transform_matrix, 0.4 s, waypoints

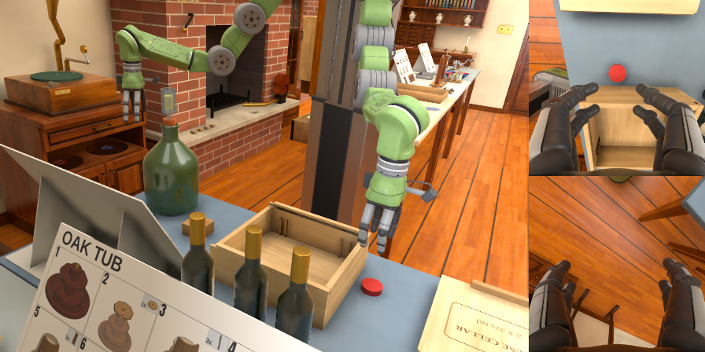R 526 -434 935, 0 0 -100, 56 83 1, 126, tips 18 -74 147, 18 74 147, -18 74 147, -18 -74 147. L 428 541 894, 0 -1 -100, 95 32 0, 52, tips 18 34 147, 18 -34 147, -18 -34 146, -18 33 146. Base. Camera 1094 922 1336, -61 -69 -40, -76 64 6
right matrix: -0.830 0.557 0.002 0.526 0.557 0.830 0.005 -0.434 0.001 0.005 -1.000 0.935; gripper: 0.126; thumb: 0.018 -0.074 0.147; index: 0.018 0.074 0.147; middle: -0.018 0.074 0.147; ring: -0.018 -0.074 0.147
left matrix: -0.318 0.948 -0.001 0.428 0.948 0.318 -0.009 0.541 -0.008 -0.004 -1.000 0.894; gripper: 0.052; thumb: 0.018 0.034 0.147; index: 0.018 -0.034 0.147; middle: -0.018 -0.034 0.146; ring: -0.018 0.033 0.146
base: 0.000 0.000 0.000

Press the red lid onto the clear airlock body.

left matrix: -0.313 0.950 0.003 0.424 0.950 0.313 0.002 0.556 0.001 0.004 -1.000 0.822; index: 0.018 -0.035 0.147; ring: -0.018 0.034 0.146
